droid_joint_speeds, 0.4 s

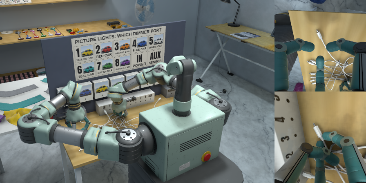R joints 100 0 -126 69 -121 85 92, 641 -69 19, 36 -35 -87, -62 60 -50, 21, tips 0 28 102, 13 7 147, -12 6 148. L joints 95 52 -89 110 -123 114 49, 466 271 108, 0 0 -100, 87 49 0, 28, tips 0 22 132, 19 -11 132, -19 -11 133. Torso joints 279. Base. Camera -627 583 924, 76 -45 -47, -51 -86 0

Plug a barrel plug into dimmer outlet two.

[0.00, 0.04, -0.02, -0.01, 0.02, 0.09, 0.11, 0.85, 0.000, 0.000, -0.005, 0.000, 0.000, 0.000, 0.000, 0.000, 0.000, 0.00, 0.00, 0.00, 0.00, 0.00, 0.00, 0.00, 0.80, 0.000, 0.000, 0.000, 0.000, 0.000, 0.000, 0.000, 0.000, 0.000, 0.000, 0.000, 0.000, 0.000]
